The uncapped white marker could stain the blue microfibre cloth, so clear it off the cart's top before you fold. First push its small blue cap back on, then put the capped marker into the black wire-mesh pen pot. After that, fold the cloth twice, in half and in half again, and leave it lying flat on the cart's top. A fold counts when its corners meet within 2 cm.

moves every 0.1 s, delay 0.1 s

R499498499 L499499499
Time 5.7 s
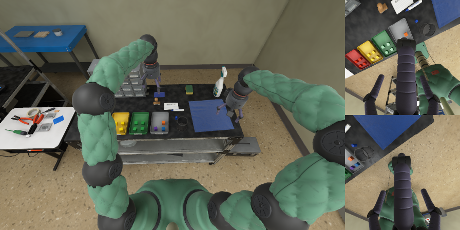C555 R574645353500600500600500501102e576555270 L475634394500600500600500501102e447569310

R499500499 L499500499
R499505499e500508503 L499505499e501509503
R499513499e500515503 L499513498e501516502
R499521498e500523503 L499522498e501524502
R499528498e500526504 L499528498e500528502
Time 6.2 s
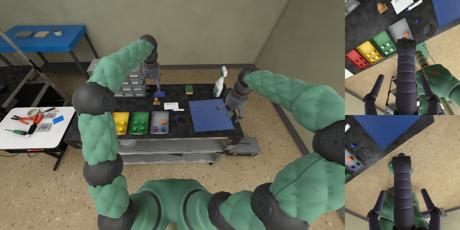C555 R574645354500600500600500501102e576556271 L475635394500600500600500501102e447570310

R499530498e500528504 L499529499e500529503
R499529499e500528504 L499528499e500529502
R499526499e500528503 L499527499e500529502
R500525499e500528503 L499526498e501529502
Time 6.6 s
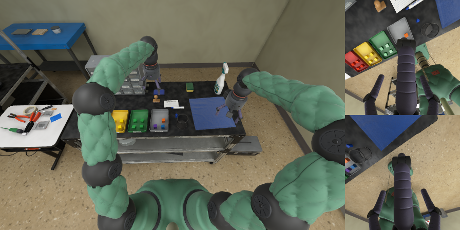C555 R574647353500600500600500501102e576555271 L475636394500600500600500501102e447569310

R499523498e500527502 L499524498e501529502
R499524499e500527503 L499524498e501529502
R499524499e500527503 L499523499e501529502
R499526499e500528503 L499526499e501529503
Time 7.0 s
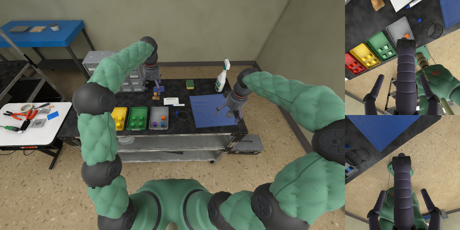C555 R574646353500600500600500501102e576555271 L475636394500600500600500501102e447569310

R499526499e500528503 L499526499e501529503
R500525499e500528502 L499526498e501529502
R500524499e500527502 L499524499e501528502
R499522499e500525502 L499522499e501527502
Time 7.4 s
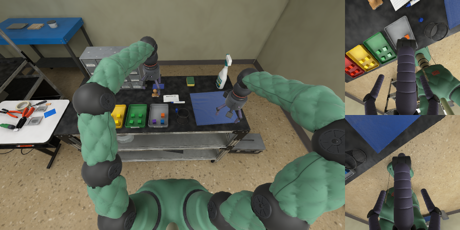C555 R574647353500600500600500501102e576556271 L474636394500600500600500501102e447570310

R499518498e500524501 L500518499e501526502
R499511499e500519501 L500512499e501521502
hold
L499500498
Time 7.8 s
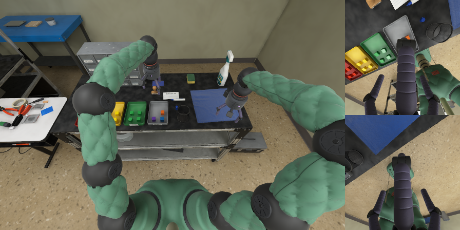C555 R574645353500600500600500501102e576555270 L475635394500600500600500501102e447569310

hold
hold
hold
R493498505500504500500 L500502500500501500500
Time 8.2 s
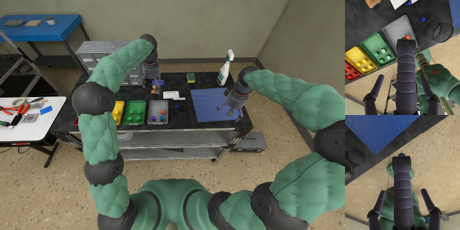C555 R574644354500600500600500501102e576555270 L475634394500600500600500501102e447569310

R487497512501509500500 L501504500500502500500
R479495521501515501500 L502507500500504500500
R473494527501519501500 L503509501500505500500
R469494531501522501500 L504511501500506500500
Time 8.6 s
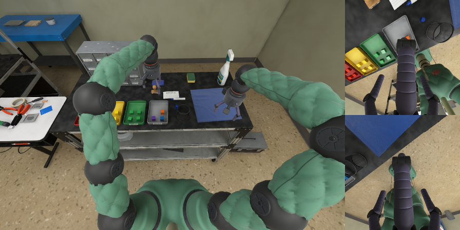C555 R570644358500600500600501491102e575556275 L475636394500600500600500498102e448569311

R467495533502523501491 L504513502500507500495
R467497533502523501500 L505515502500508500500
R468499534502523501475 L505516502501508500475
R468502534502523502500 L506517502501508500500
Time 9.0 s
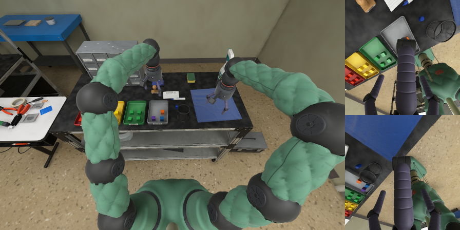C555 R558643370499600502593502463095e571558285 L477641395500600500599500489101e449571313

R468505534502523502467 L506517502500508500460
R469508534502523502500 L506518502500509500467
R469510534502523501490 L506518502500509499478
R469512534502524501500 L506517502500509499500
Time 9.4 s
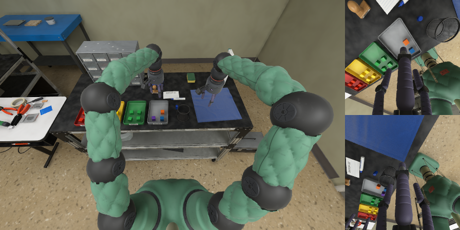C555 R550645381498600504582504443060e566562296 L479647396500600500598500481055e450573314

R469514533502524501500 L505517502500509500500
R470516534502524501500 L506517502500509500500
R470518534502523501500 L506517503501509500500
R470520534502523501500 L506517502500508500500
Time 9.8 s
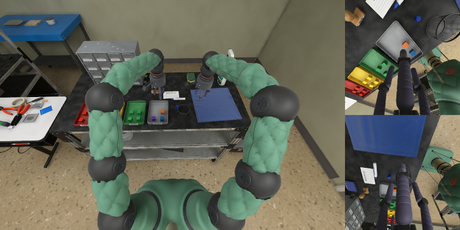C555 R539651394498600506561506421054e560569307 L481653397500600500595500470050e451575316

R470522533502523502500 L506517502500509500500
R471524533502523502500 L506517502500509500500
R471527533502523502500 L506517503500509500500
R471531534502523501500 L506516503501508500500
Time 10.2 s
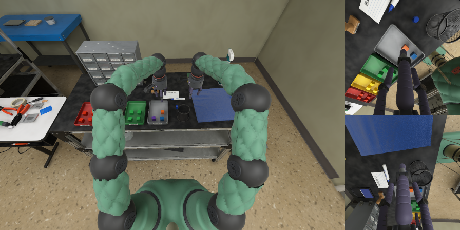C555 R531657403498600507541507409054e553577317 L483659398500600500592500462050e453578318

R471534534502523501500 L505515502501507500500
R472536533502523501500 L504512501500506500500
R473535532502523501500 L504510501500505500500
R477530527502519501500 L503507500500504500500
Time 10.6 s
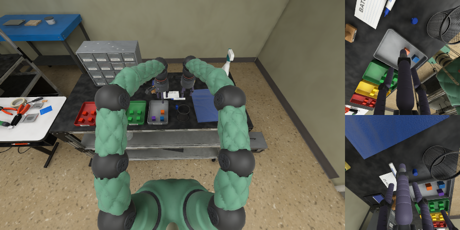C555 R522669415499600509516509402054e545591328 L485664399500600500589500454050e454580320

R482523521502515501500 L502505500500503500500
R490513512 L501503499
L501501499500501500500
hold
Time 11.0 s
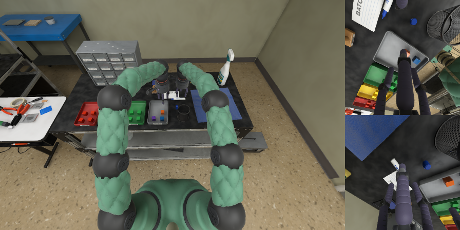C555 R516676422500599510500510401054e540599332 L486666399500600500588500452050e454581320

hold
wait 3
R500498498 L500497498
R500497497 L500496497
hold
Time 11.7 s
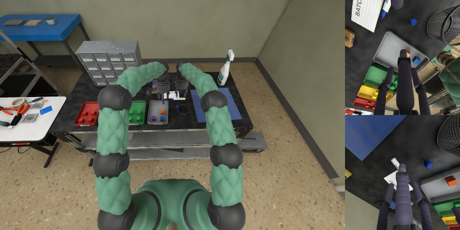C555 R516677422500599511500511401054e540599332 L486666399500600500587500451050e454581321

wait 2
R500498499
hold
R500499499
R500509501
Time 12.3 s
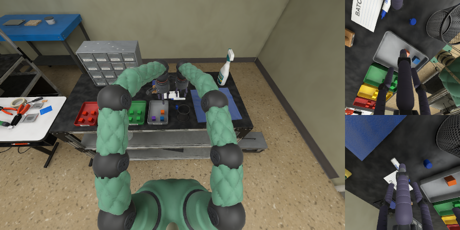C555 R516676422500599511500511401054e540599332 L486666399500600500587500451050e454580320

R500521504
R501533506500499500500
R500537507
R501533506500499500500
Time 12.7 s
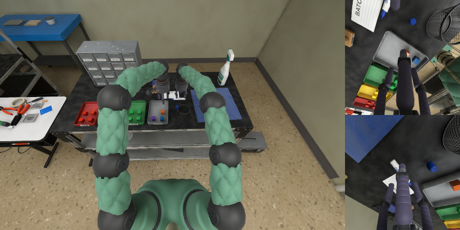C555 R516687424500599510500510401054e539605334 L486666399500600500587500451050e454580320

R500527504
R500521503
R500517501
R500512500
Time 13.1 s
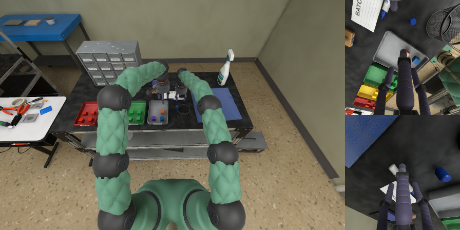C555 R516694425500599510501510401054e538611337 L486666399500600500587500451050e454580320

hold
hold
R500500498500500500460
R500500498500500500460
R500500498500500500460
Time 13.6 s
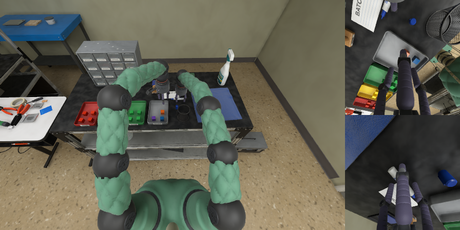C555 R517695426500599510501510401054e538612337 L486666399500600500587500451050e454580320

hold
R500500499500500500460
R500500499501500500460
hold
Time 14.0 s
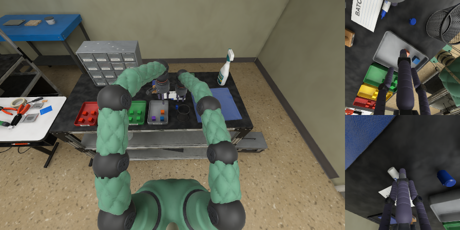C555 R516695426500600510501510400026e538612337 L486666399500600500587500451050e454580321

hold
R500500499
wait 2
R500488499 L497500500
R501476498 L494501500
